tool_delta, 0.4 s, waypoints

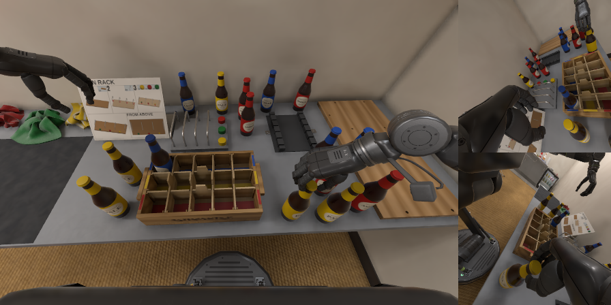R 213 416 210, 0 100 0, -100 0 9, 29, tips 15 26 123, 21 69 125, 4 71 125, -12 69 122, -27 71 109. L -379 277 369, 7 100 5, -82 9 -57, 40, tips 15 -19 125, 21 -74 125, 4 -74 126, -13 -75 122, -28 -76 110. Base. Head 0 52. Camera 1422, 0 79 61, 100 0 0

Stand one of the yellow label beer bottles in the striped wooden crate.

R500500500500500500491t500504501i500498501m500492501r500491500l500494500 L500500500500500500501t500500500m500500500r500500500l500501500 B500500500 E499500
